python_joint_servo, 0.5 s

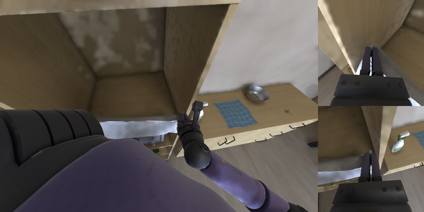R joints 37 22 -84 122 -15 -69 -117, 301 81 1374, 74 49 -46, 56 -83 2, 3. L joints -52 -17 45 134 -51 -38 -101, 23 442 1376, 14 97 -22, 99 -15 -5, 3. Torso joints 836. Head 35 55. Camera 71 43 1748, 47 33 -82, 57 -82 0
right.servo_j([0.640, 0.385, -1.471, 2.136, -0.258, -1.204, -2.048])
right.gripper.move(0.003)
left.servo_j([-0.901, -0.300, 0.784, 2.331, -0.883, -0.664, -1.768])
left.gripper.move(0.003)
torso.move(0.836)
head.move(0.609, 0.960)

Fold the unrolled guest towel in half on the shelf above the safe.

right.servo_j([0.614, 0.446, -1.508, 2.075, -0.158, -1.118, -2.053])
right.gripper.move(0.000)
left.servo_j([-0.936, -0.290, 0.663, 2.337, -0.719, -0.984, -1.830])
left.gripper.move(0.001)
